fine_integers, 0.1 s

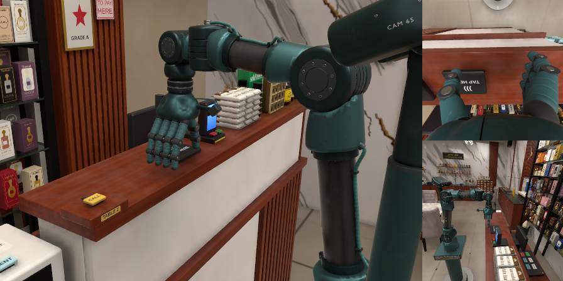R 447 -77 47, 0 0 -100, 0 100 0, 124, tips 0 -72 144, 35 70 147, 12 70 147, -12 70 147, -35 70 147. Camera -76 679 386, 47 -82 -32, -86 -51 3
44697,-7651,4694,1,31411,-36,12373,0,-7234,14424,3455,6960,14670,1152,6960,14670,-1151,6960,14670,-3454,6960,14670

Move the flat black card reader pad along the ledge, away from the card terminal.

44695,-7679,4710,11,31404,-32,12370,0,-7247,14413,3455,6948,14663,1151,6948,14663,-1151,6948,14663,-3455,6948,14663
